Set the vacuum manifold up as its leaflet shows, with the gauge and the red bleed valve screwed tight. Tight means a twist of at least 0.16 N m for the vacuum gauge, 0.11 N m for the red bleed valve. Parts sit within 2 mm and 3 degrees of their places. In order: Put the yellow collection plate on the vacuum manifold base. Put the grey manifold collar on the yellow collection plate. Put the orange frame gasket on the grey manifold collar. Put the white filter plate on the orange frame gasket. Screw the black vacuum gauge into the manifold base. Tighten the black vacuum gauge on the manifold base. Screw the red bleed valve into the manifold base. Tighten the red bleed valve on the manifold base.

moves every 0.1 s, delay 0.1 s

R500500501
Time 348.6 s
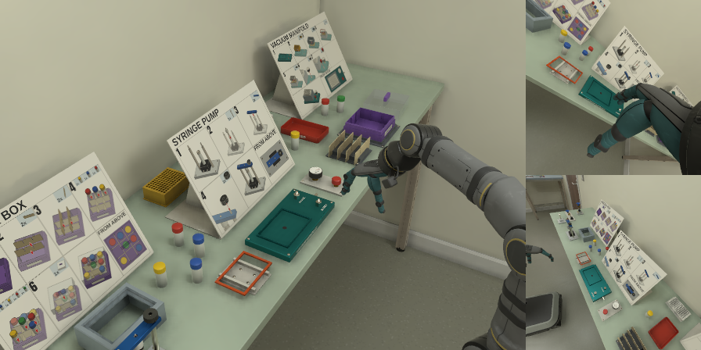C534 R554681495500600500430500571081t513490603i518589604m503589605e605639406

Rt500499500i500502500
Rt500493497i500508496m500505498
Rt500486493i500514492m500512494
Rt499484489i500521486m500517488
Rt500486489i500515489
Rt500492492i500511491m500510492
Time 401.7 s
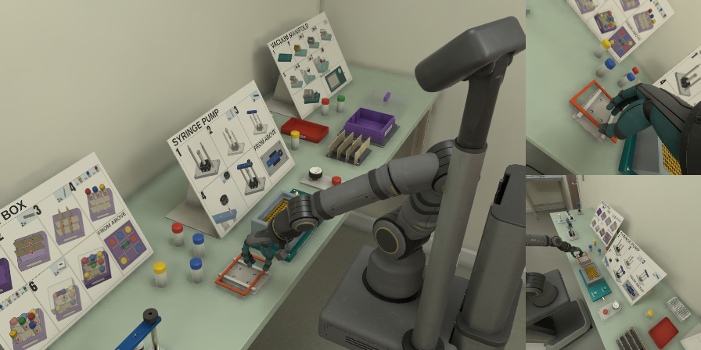C534 R496727492500600501414500551025t512521605i520558605m505558606e590645471

R499508501
R499515501
R499521502
R500522502
R500520501
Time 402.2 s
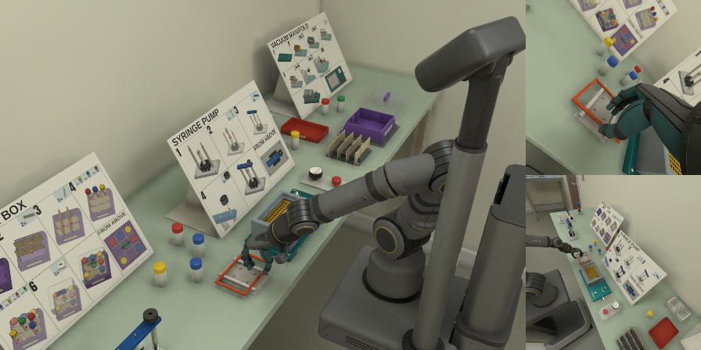C534 R496730492500600501414500551026t512520604i520558605m505559606e587644471

R500518501
R500512501
hold
R500502501499500500500
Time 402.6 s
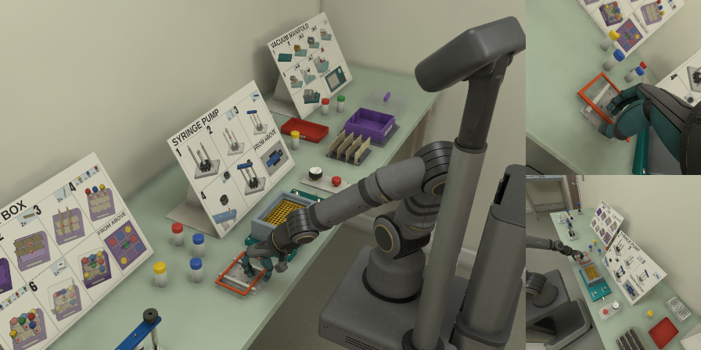C534 R496736492500600501414500551026t512520604i520558605m505559606e584645470

hold
hold
hold
hold
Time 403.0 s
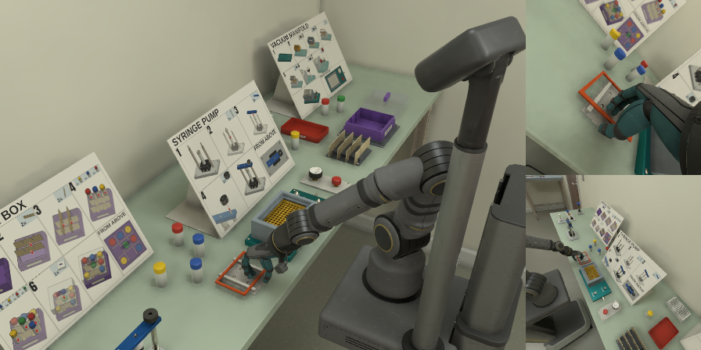C534 R496737492500600500414500551026t512520604i520558605m505559606e583644470

hold
R499500501
hold
R499500502
R499500502
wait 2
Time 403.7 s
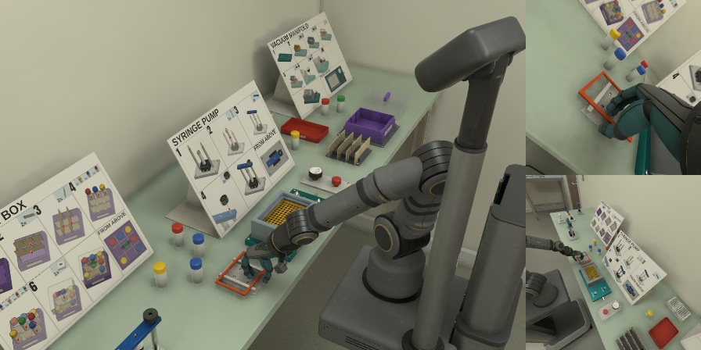C534 R496737492500600500414500551026t512520604i520558605m505559606e583644470

hold
Rt500505500i500496500m500494500
hold
Rt500505500i500496500m500494500
Rt500504500i500496500m500494499
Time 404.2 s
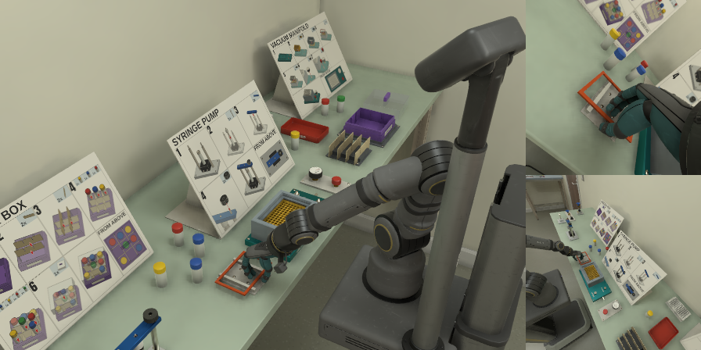C534 R496737492500600500414500551022t513522604i520557605m505556606e583644470

Rt500504500i500496500m500494499
Rt500504500i500496500m500495500
Rt500504500i500496500m500496500
Rt500504500i500496500m500496500
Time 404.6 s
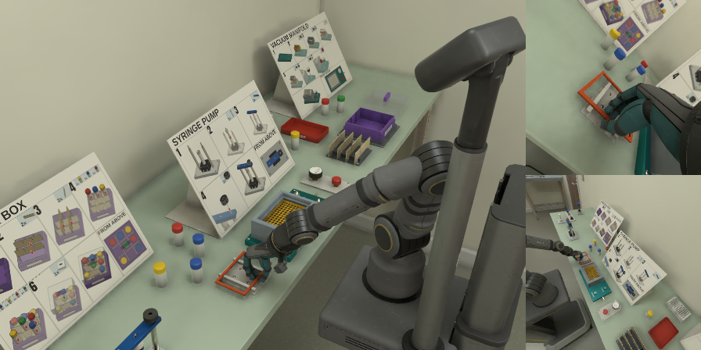C534 R496737492500600500414500551009t513528604i520551605m505548605e583644470

Rt500505500i500496500m500495500
Rt500500499i500495500m500500499
Rt500499499i500495500m500501499
Rt500502499m500498499
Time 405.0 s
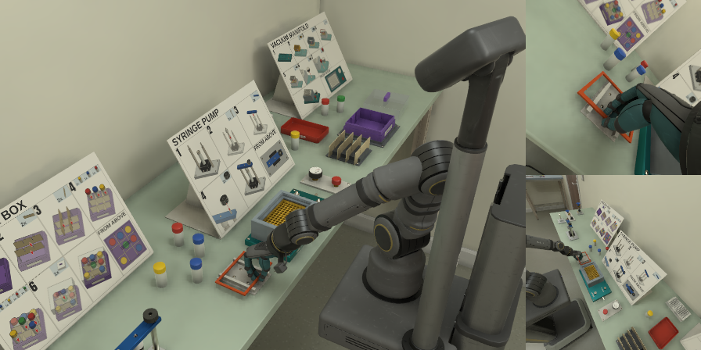C534 R496737492500600500414500551004t513530605i520546605m505546606e583644470

R500494501t501509498i499499499m500496499
R500485501t501514496i499497498m499494498
R500476501t502516495i499495497m499493497
R500471501t501514495
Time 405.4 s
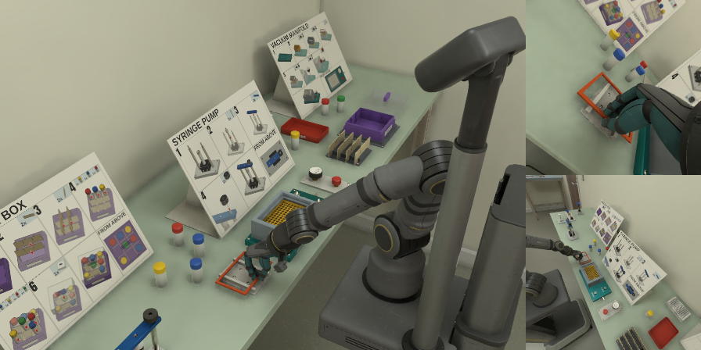C534 R496736492500600500414500551002t513531604i520546605m505545605e584644470

R500474501i498494497m500492496
R500482501
hold
hold
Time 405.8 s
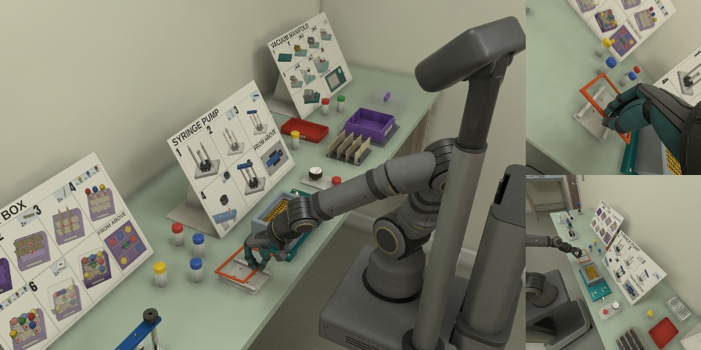C534 R496728492500600500414500551001t513532604i520546605m506545605e589644472

hold
hold
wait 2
Re499498506
R500497500e502497509
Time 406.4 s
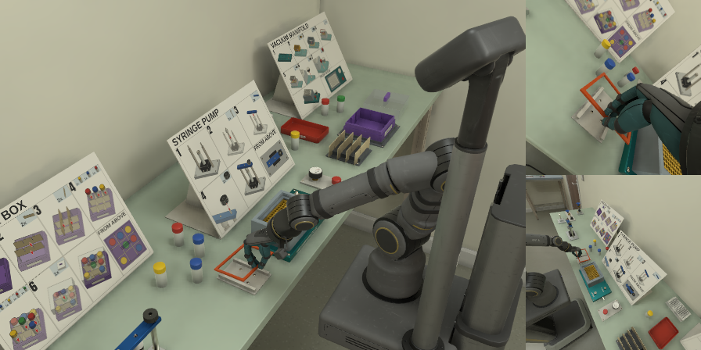C534 R496727492500600500414500551001t513532604i519546605m506545605e589644472

R503490498e509498510
R506481496500499500500
R511471492500498500500
R514465490
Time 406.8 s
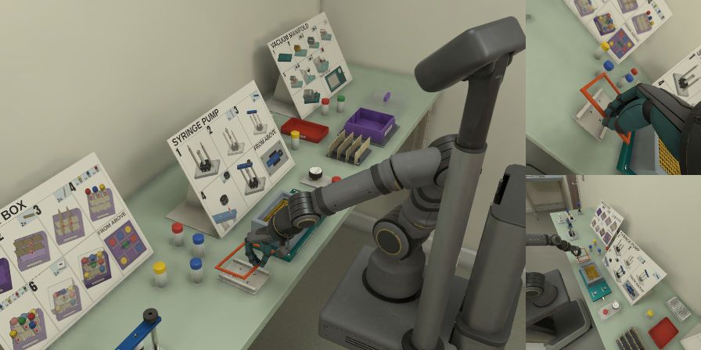C534 R497724491500600500414500550001t513532604i519546605m506545605e591644475

R515466488500498500500
R514472490500498500500i499494498m498491495
R509482493
hold
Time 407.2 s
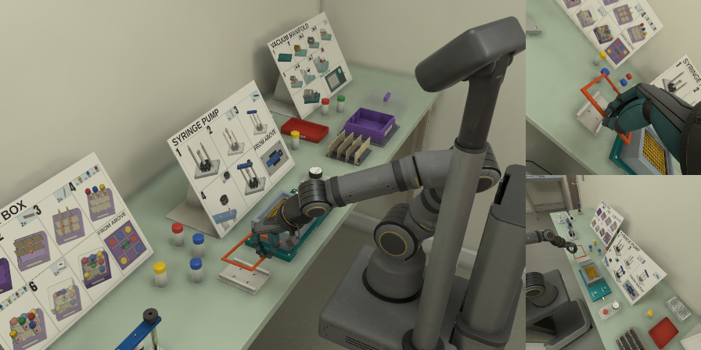C534 R502714488499600500412499548001t513532604i519546605m505545605e601646475

hold
hold
hold
Re500498506
Re499496511
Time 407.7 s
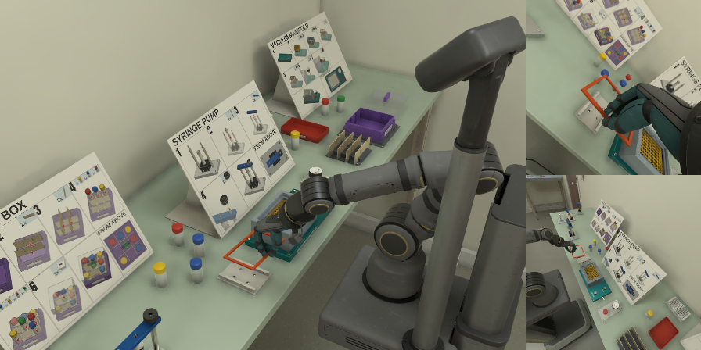C534 R502712487500600500412500548001t513532604i520546605m505544605e603647475

Re499494515
hold
Rt500513496
hold
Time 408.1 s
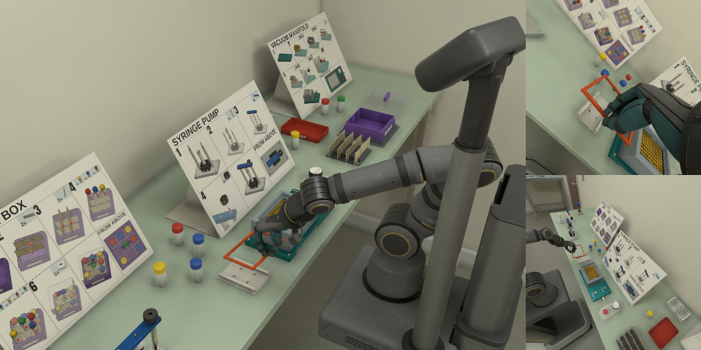C534 R502712487500600500412500548001t513532604i520546605m505544605e603646478

hold
hold
B500499500
B501494500
